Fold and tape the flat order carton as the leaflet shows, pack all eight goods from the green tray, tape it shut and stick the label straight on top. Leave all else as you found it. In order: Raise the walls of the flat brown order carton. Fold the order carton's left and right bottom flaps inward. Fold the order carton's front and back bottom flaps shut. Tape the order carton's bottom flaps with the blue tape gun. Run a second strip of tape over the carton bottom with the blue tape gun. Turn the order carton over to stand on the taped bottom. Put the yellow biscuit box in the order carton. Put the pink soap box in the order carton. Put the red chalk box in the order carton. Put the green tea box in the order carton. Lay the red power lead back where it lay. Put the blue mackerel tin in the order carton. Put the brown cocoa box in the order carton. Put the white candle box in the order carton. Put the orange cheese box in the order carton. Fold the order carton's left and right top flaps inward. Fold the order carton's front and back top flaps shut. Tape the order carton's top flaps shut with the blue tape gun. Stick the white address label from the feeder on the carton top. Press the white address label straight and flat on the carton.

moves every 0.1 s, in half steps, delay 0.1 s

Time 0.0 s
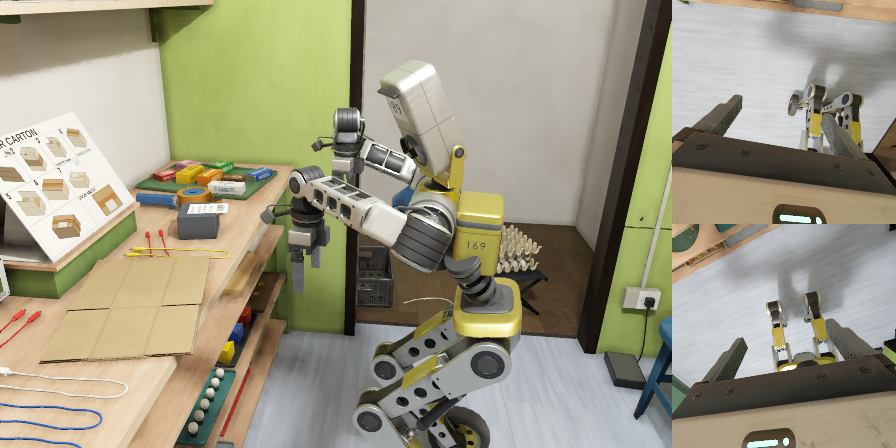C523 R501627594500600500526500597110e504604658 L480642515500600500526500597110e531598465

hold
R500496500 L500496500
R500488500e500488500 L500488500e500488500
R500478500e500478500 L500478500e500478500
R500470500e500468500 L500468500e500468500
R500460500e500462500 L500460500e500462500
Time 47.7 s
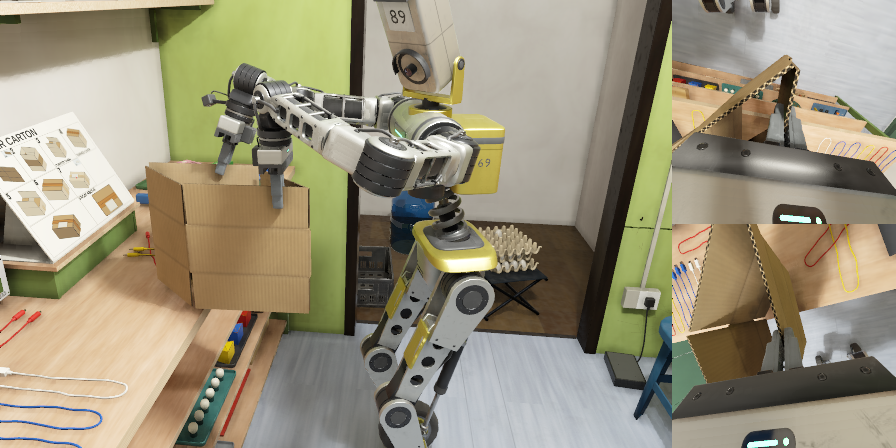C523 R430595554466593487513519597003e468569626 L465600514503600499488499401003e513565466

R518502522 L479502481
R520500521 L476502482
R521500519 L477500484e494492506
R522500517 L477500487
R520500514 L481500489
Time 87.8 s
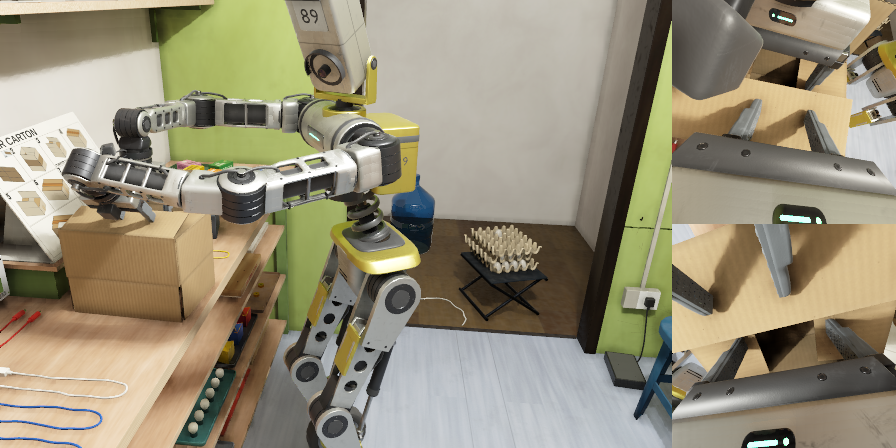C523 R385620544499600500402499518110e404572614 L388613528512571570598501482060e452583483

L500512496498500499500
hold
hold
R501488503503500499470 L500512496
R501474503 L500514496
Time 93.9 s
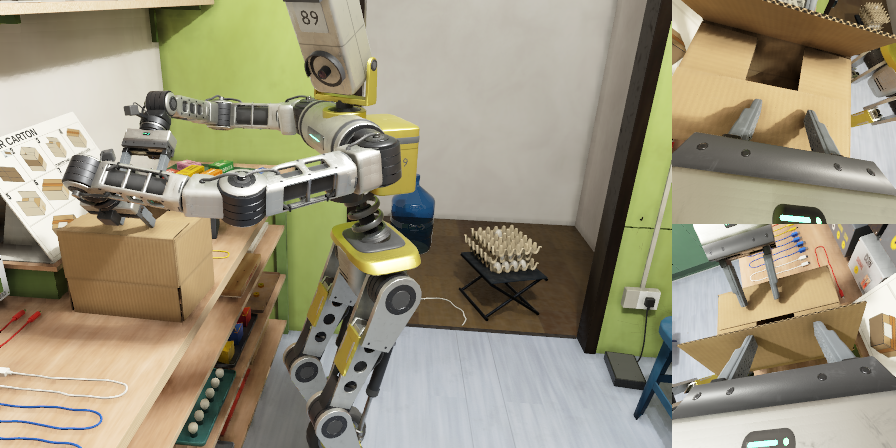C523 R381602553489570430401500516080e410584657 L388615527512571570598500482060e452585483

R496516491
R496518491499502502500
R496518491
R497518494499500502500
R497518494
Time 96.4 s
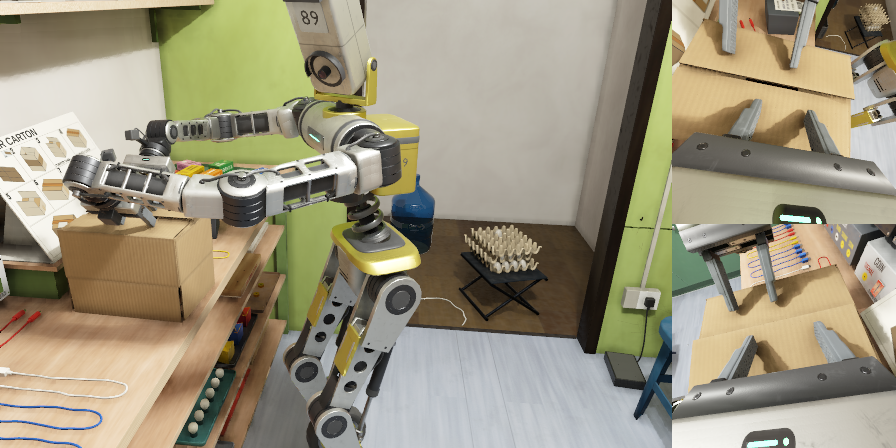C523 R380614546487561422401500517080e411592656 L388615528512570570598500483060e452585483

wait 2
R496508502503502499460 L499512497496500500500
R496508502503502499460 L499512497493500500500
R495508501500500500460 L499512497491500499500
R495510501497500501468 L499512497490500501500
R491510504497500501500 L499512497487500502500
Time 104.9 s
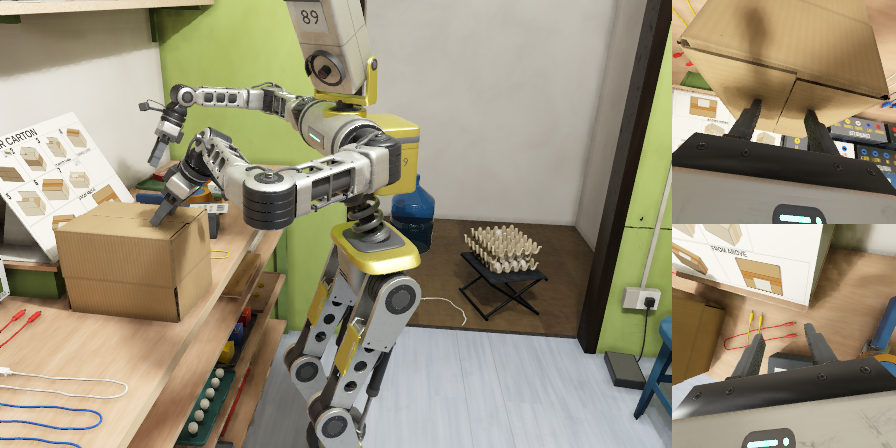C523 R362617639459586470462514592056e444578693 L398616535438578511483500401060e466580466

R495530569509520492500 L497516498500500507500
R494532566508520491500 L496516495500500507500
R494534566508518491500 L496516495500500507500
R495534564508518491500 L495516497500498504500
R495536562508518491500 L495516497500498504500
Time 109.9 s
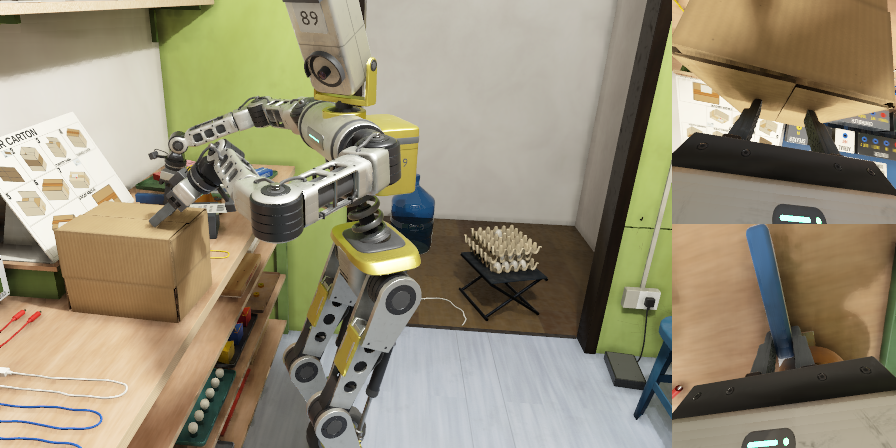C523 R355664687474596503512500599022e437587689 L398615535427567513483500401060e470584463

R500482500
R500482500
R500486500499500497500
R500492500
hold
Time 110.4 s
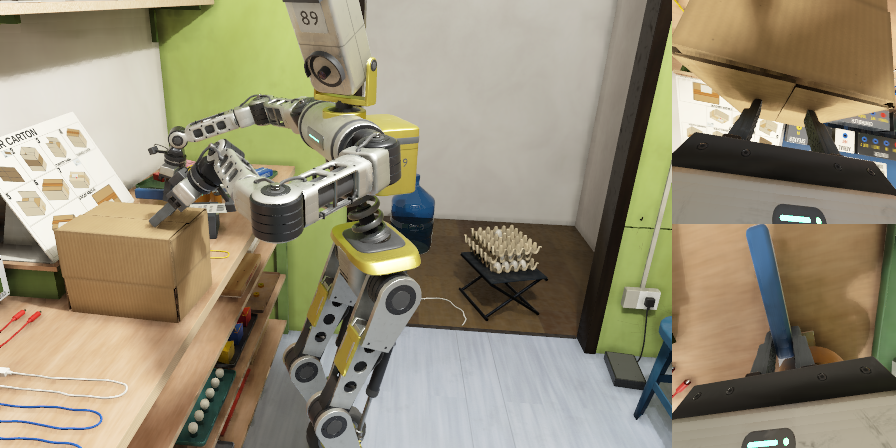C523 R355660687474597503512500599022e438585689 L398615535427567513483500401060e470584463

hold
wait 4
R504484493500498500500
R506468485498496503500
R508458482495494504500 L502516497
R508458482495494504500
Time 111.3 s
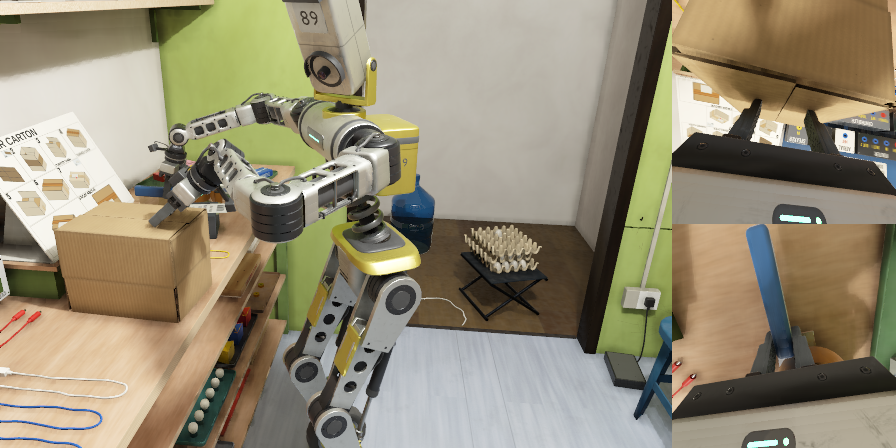C523 R356656685472596501510502599022e442583691 L398615535427567513483500401060e470584463

R509456480494494506500
R509452475494492506500
R510450474493492508500
R510452471493492508500
R509454468492490509500
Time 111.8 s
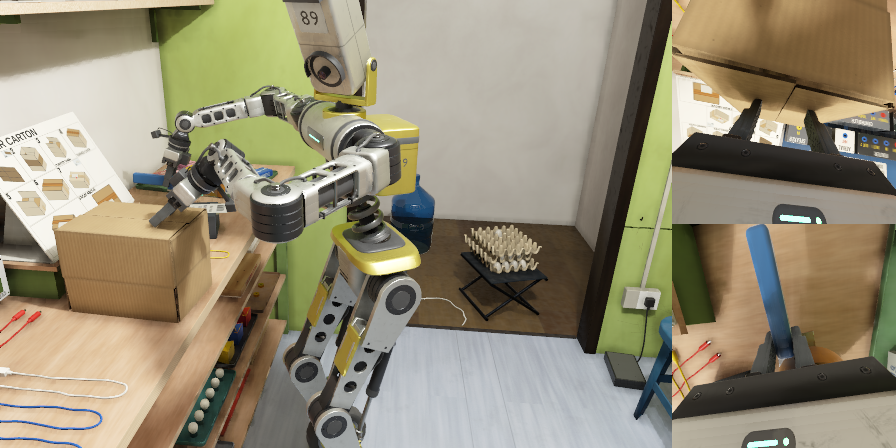C523 R358644680465594494504508600022e447579694 L398615535427567513483500401060e470584463

R508454466492490509500
R509454464492490509500
R509456461491488511500
R509456457490488513500
R510458450490486513500
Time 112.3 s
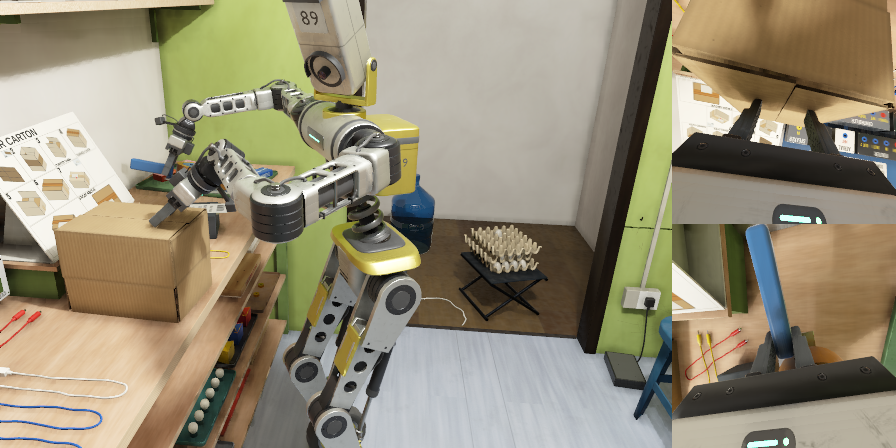C523 R361631669455588482491516598022e456574697 L398615535427567513483500401060e470584463

R510458446489486515500
R510458443487486515500
R509458440487484515500
R508458438488484516500
R508460433487482518500
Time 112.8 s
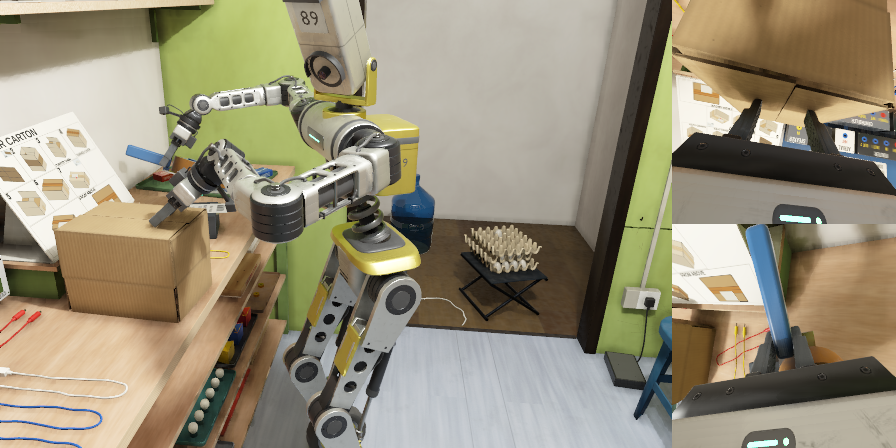C523 R364621655447578467477524594022e460572699 L398615535427567513483500401060e470584463

R509460432487482518500
R509462429487482518500
R506462430486482520500
R505462431485482519500
R502464432485482519500
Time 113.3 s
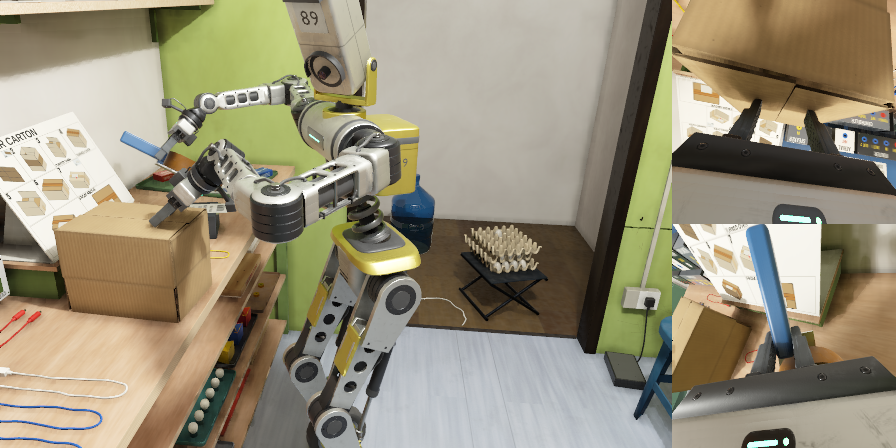C523 R366609635440560447455529584022e461573699 L398615535427567513483500401060e470584463

R498466435486482520500
R495466440487482518500
R492468445487484518500
R489470450487484518500
R486470455487484518500
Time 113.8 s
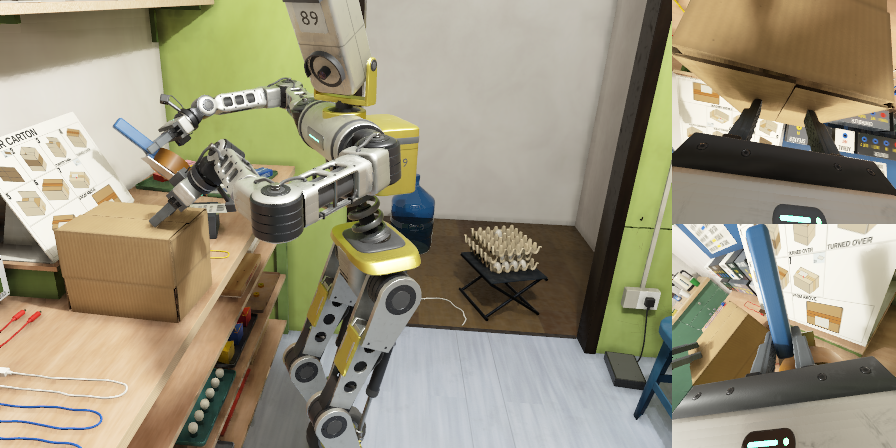C523 R365601619440542432438530572022e457575698 L398615535427567513483500401060e470584463

R481470461487484518500
R475470467487482518500
R473472471487484518500
R480480479490488513500
R486488488495492509500
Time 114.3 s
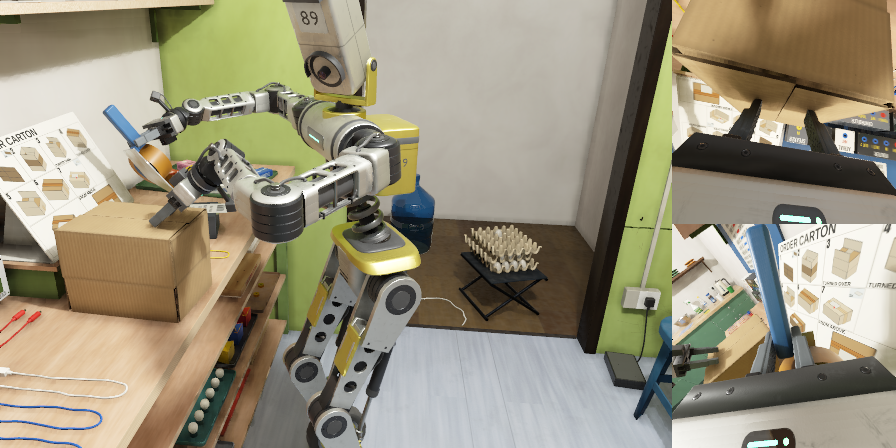C523 R359593608447521418422526557022e447578694 L398615535427567513483500401060e470584463

R491492492496496507500
R491492492497496505500
R491490488499494506500
R490490490498494508500
R490492494496496507500
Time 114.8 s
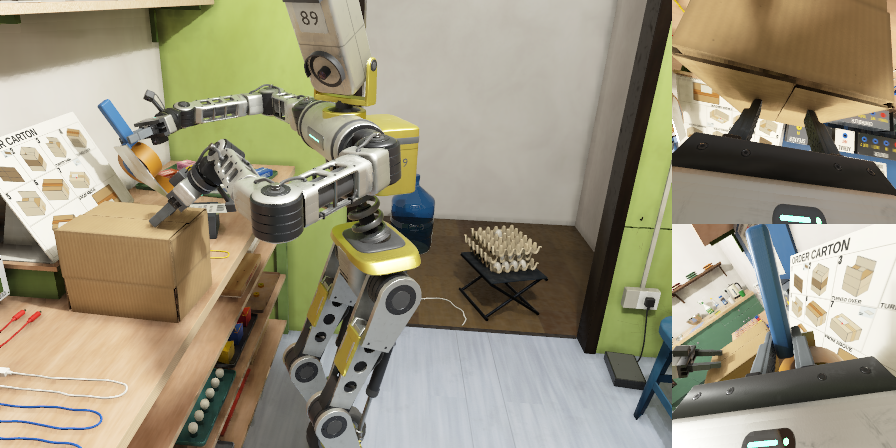C523 R356590606451515414417522551022e443579692 L398615535427567513483500401060e470584463

R484490491492494509500e482530487
R476484482489488515500e470560476
R469480473486484517500
R466476471485484519500e456574456
R473478471487486518500
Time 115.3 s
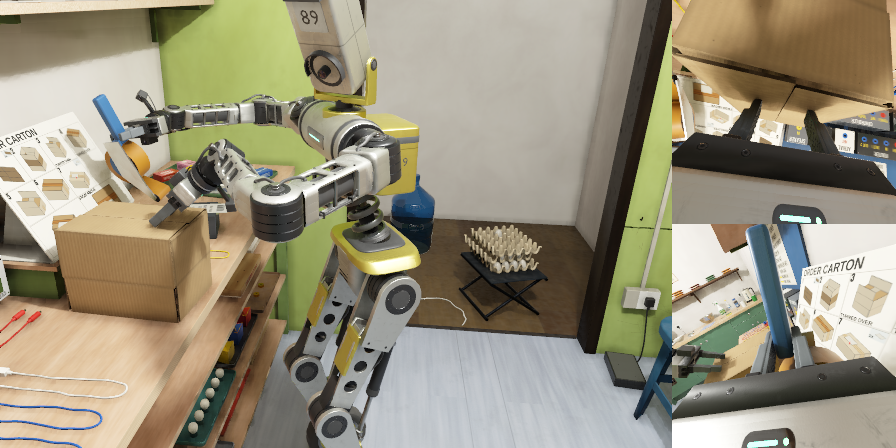C523 R351587601459501409410516541022e435593685 L398615535427567513483500401060e470584463

R479482467488488516500e464552454
R483486465489488515500
R487494463490490513500e470546448
R489492459490490513500
R492498454491490511500e473540443
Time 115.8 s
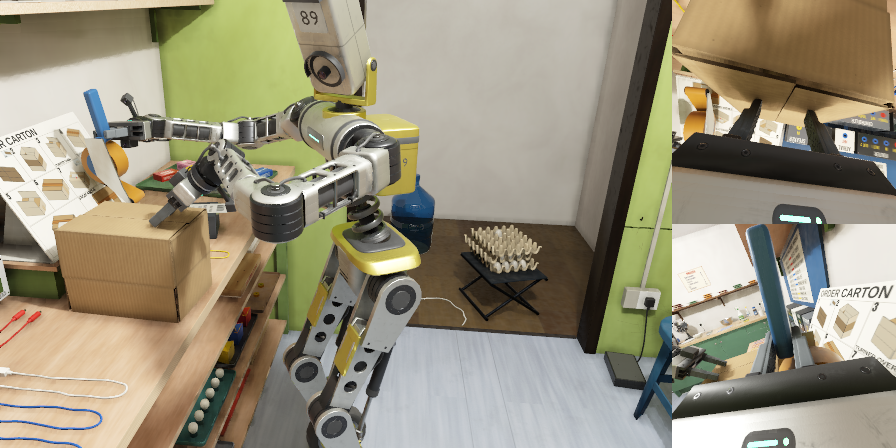C523 R346583592471487405404507529022e426606672 L398615535427567513483500401060e470584463

R492496454493492512500e475538439
R490498453494492510500
R490496453493492508500e476524438
R491498451493494508500
R491498456495494509500
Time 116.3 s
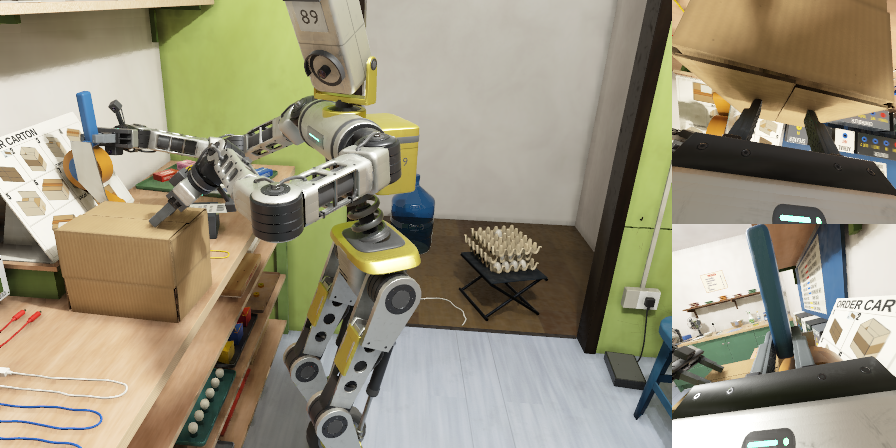C523 R343583579480478404402499521022e419613655 L398615535427567513483500401060e470584463

R491500460496494507500
R494500474
R499500490499500502500
R500498500
hold
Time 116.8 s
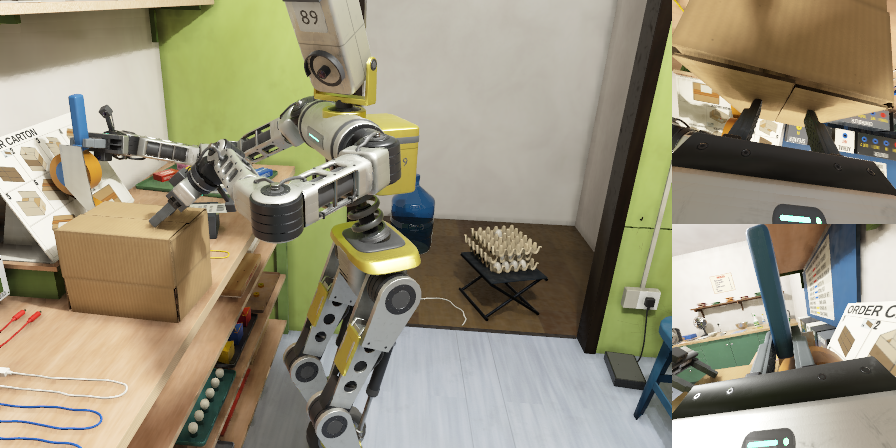C523 R342583572484475404402496518022e417614649 L398615535427567513483500401060e470584463

hold
R498498487
R496498475
R498496464499498502500
R498496460
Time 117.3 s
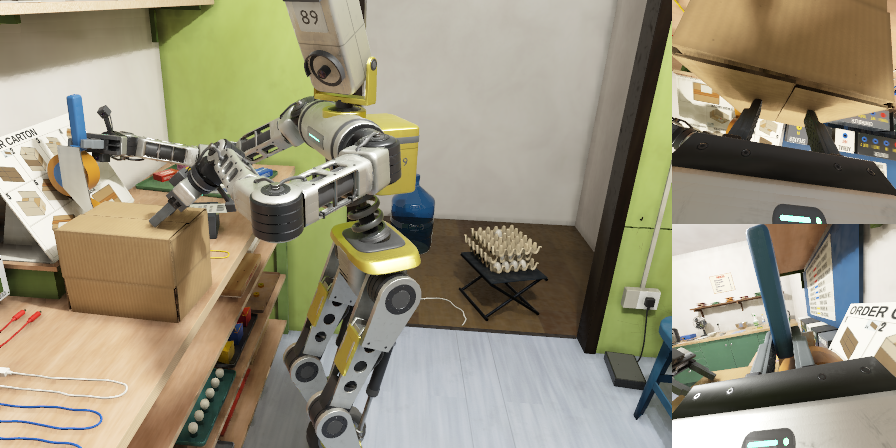C523 R342583567485475404402495517022e415613646 L398615535427567513483500401060e470584463

R495496456
R493496452
R495498449
R495498449e488492468
R494500450
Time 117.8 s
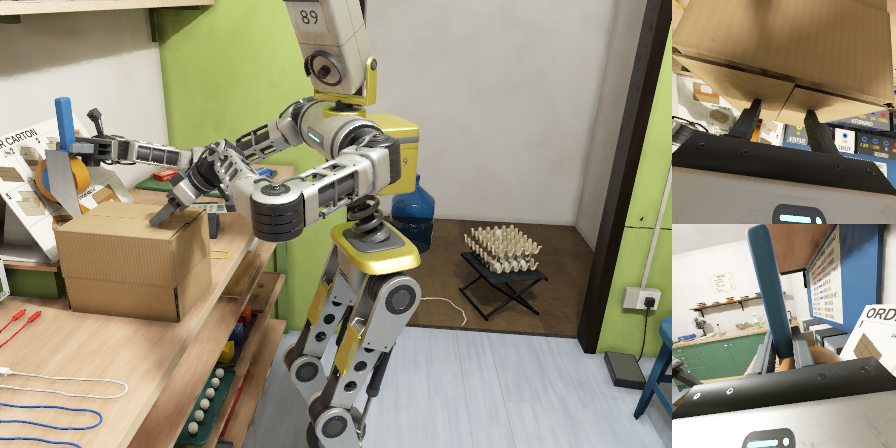C523 R340582554485474404402495517022e412612637 L398615535427567513483500401060e470584463

R493500452
R491500456
R492500458
R495502465
R495500472
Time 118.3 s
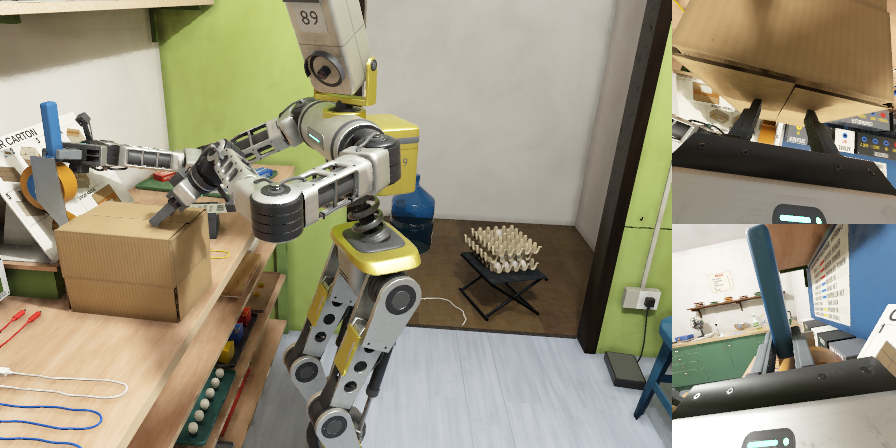C523 R339582544485475404402495517022e411610628 L398615535427567513483500401060e470584463

R497500485
hold
hold
R498498499499500502500
R498498499
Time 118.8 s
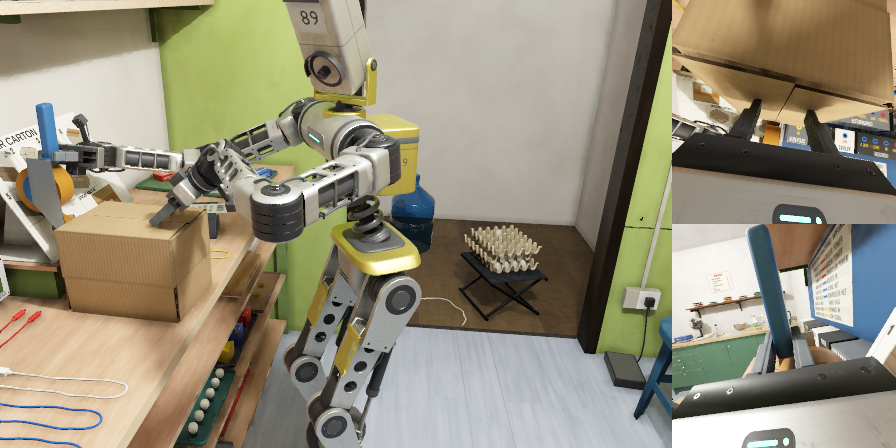C523 R338583541485475404402495517022e410609625 L398615535427567513483500401060e470584463

hold
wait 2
R503500499
R507500500
R510500499500502500500
R508500498
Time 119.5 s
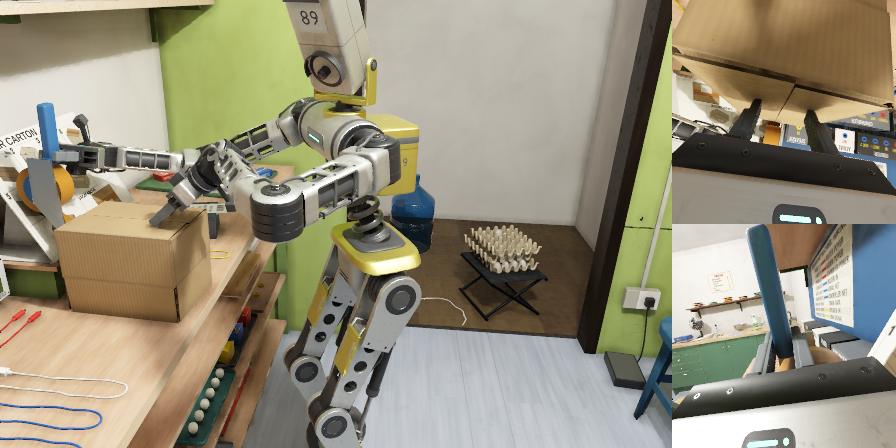C523 R339582541485474405402495517022e410610626 L398615535427567513483500401060e470584463

R508498498
R508496498
R508498498
R508498498
R500498500500500500500 L500500500500500500500
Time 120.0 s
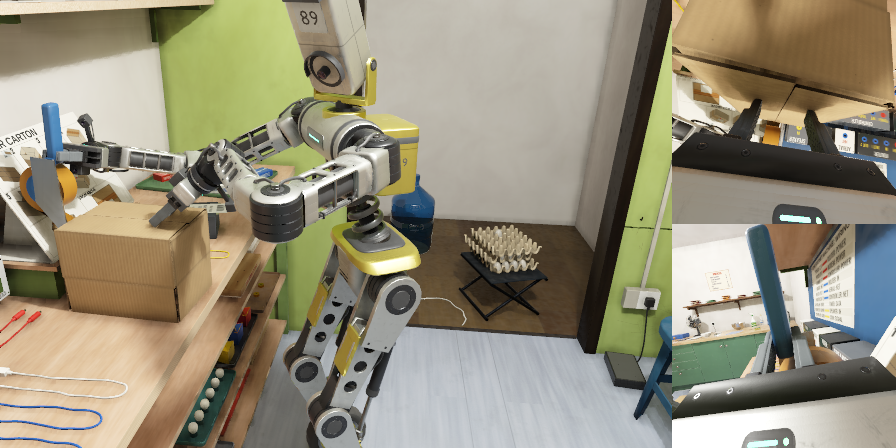C523 R341582541484474405402492518022e411612627 L398615535427567513483500401060e470584463

hold
R498498499
hold
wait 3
R498500499498498496500 L502510497498500496500
R496500500 L502514497499498495500
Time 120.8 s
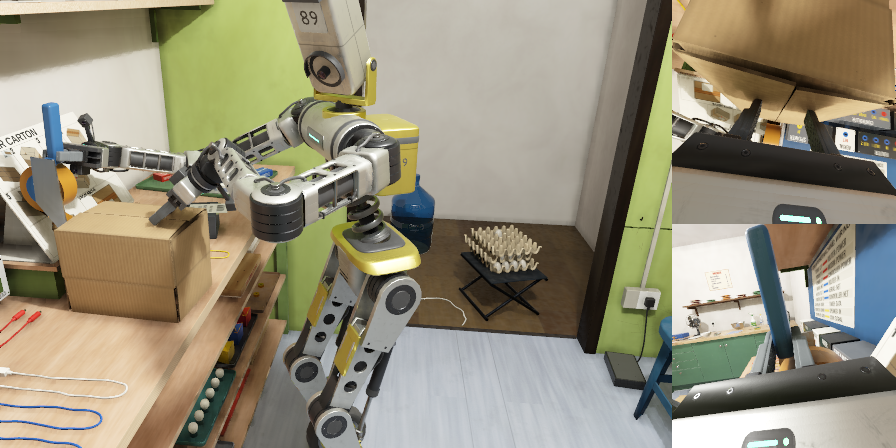C523 R341582541484475405402493518022e411612627 L398614535426566513483500402060e470584463

R499498497498498496500 L502516497
R504498498 L502516497
R508498498499500497500 L502514497
R511498497
R510498494
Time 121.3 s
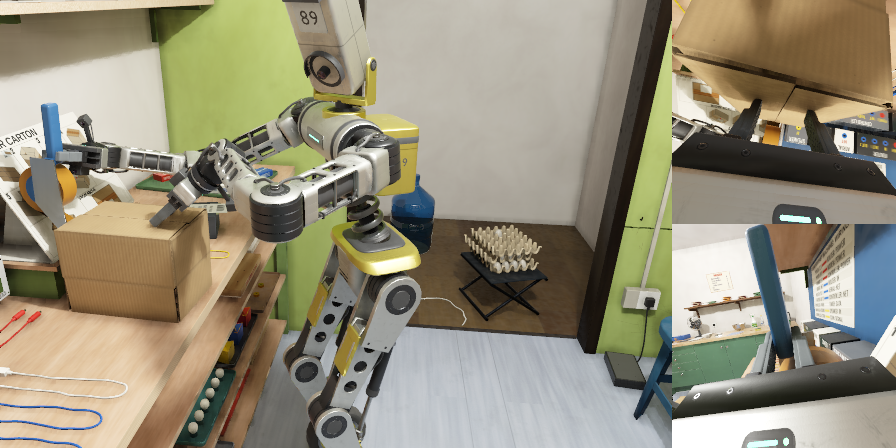C523 R341582541484474405402493518022e411612627 L398615535427567513483500401060e470584463

R506498497
R505496499
R505494499
R504488498
R504484498
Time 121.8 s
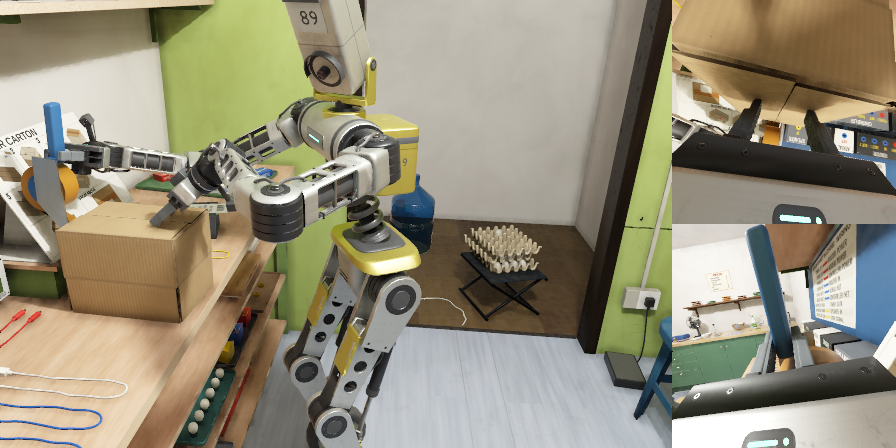C523 R342582540484474405402493518022e412612628 L398615535427567512483500401060e470584463

R503482499
R503482499
R502480497
R502480497
R501480498
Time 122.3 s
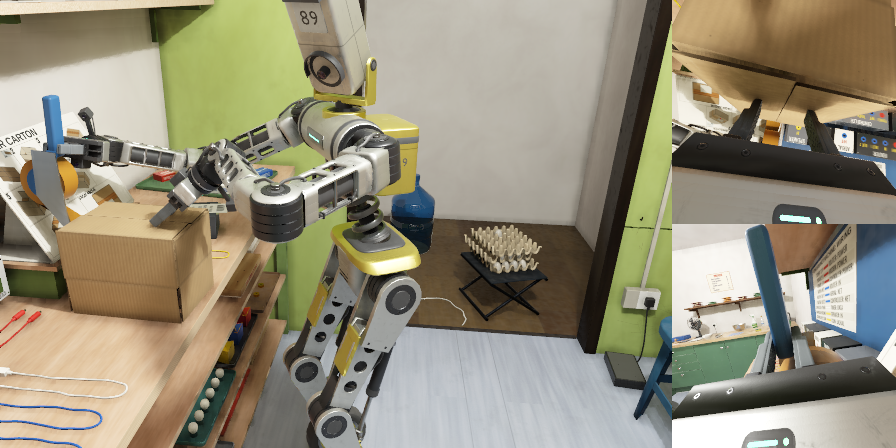C523 R342578540484474405402493518022e411611628 L398615535427567512483500401060e470584463

R503482499
R504488498
hold
hold
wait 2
R501494498 L501514498
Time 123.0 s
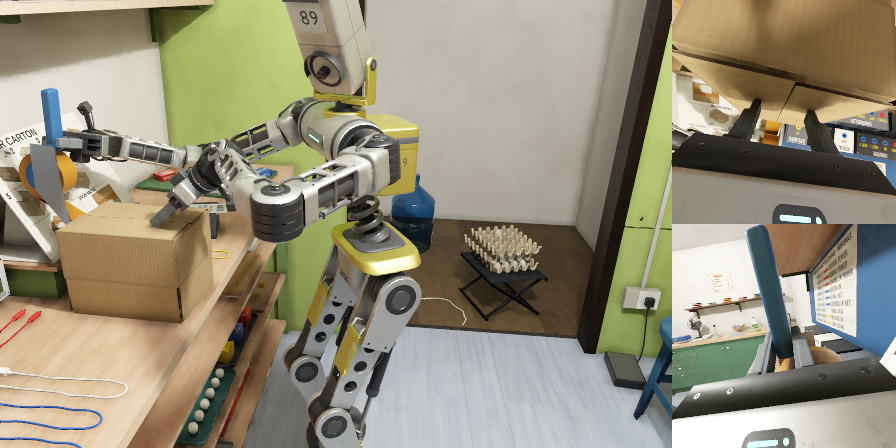C523 R342575540484474405402493518022e410609628 L398615535427567512483500401060e470584463

R501488498
R504484498
R506482497498498499500
R506482497
R506482497498500499500
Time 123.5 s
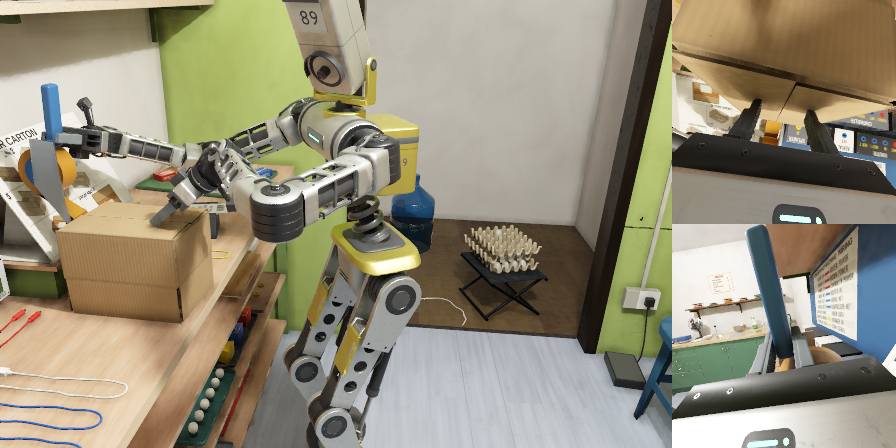C523 R342571540485474405402492518022e410608628 L398615535427567512483500401060e470584463

R509484496500500500500
R511488497502498501500
R513490498501500503500
R515490497500500504500
R518494497500500507500
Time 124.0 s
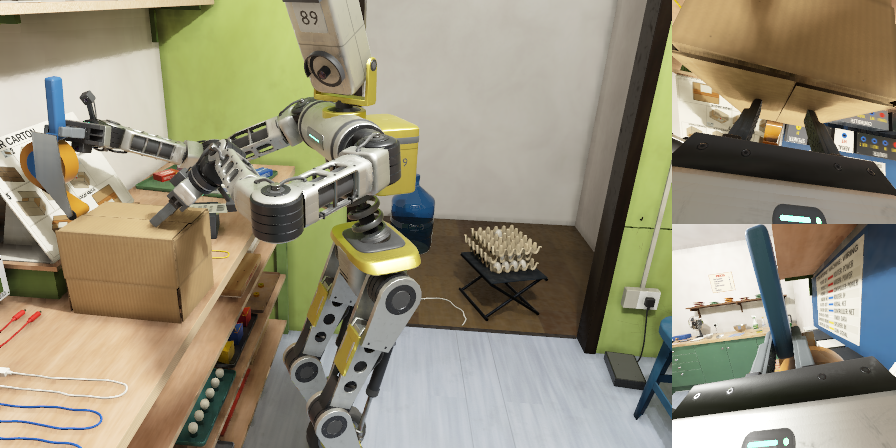C523 R346568540485474405402490518022e410608630 L398615535427567512483500401060e470584463

R521496496500500507500e501502514
R524498495500500507500
R529500494502498508500
R535502492504500509500
R539502492502500513500
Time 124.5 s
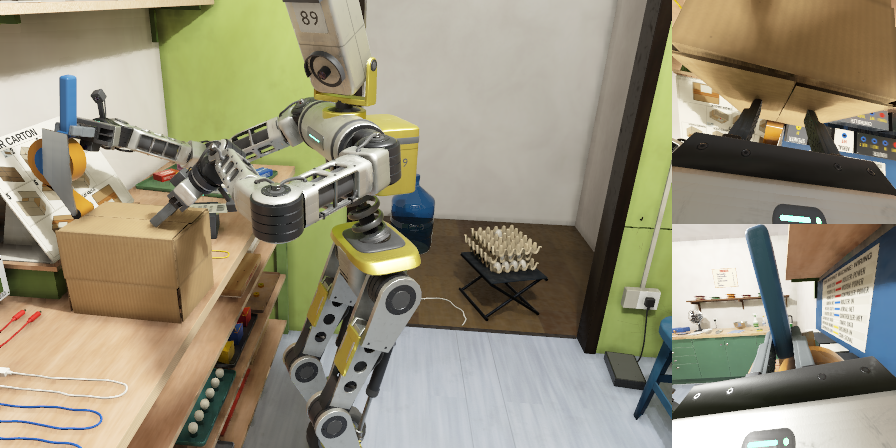C523 R353567538488474404403481518022e411610634 L398615535427567513483500401060e470584463

R546504492503500515500
R552506490503500518500
R554506490503500518500
R555506488503498515500
R555506488502498513500
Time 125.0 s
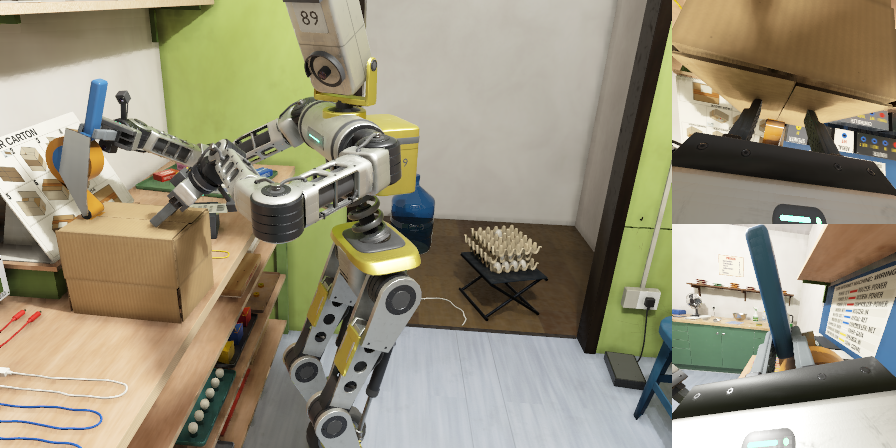C523 R366568536491475403407467517022e413613638 L398615535427567513483500401060e470584463

R554506490502500513500e508504523
R549506491502500513500
R546504492501500510500
R544504491500500507500
R544506491501498505500
